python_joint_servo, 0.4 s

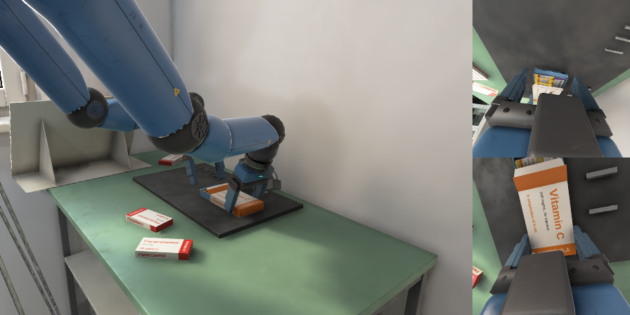R joints -18 33 52 21 -79 -75, 597 38 32, 0 38 -93, 100 0 0, 83. L joints 7 28 65 22 -96 84, 597 199 55, 0 -38 -93, 100 0 0, 88. Torso joints 721. Base. Camera 27 -622 405, 61 74 -28, 77 -63 2
right.servo_j([-0.317, 0.585, 0.901, 0.374, -1.373, -1.305])
right.gripper.move(0.083)
left.servo_j([0.130, 0.485, 1.140, 0.385, -1.669, 1.471])
left.gripper.move(0.088)
torso.move(0.721)
base.move(0.000, 0.000, 0.000)

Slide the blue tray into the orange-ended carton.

right.gripper.move(0.081)
left.servo_j([0.131, 0.488, 1.140, 0.384, -1.673, 1.471])
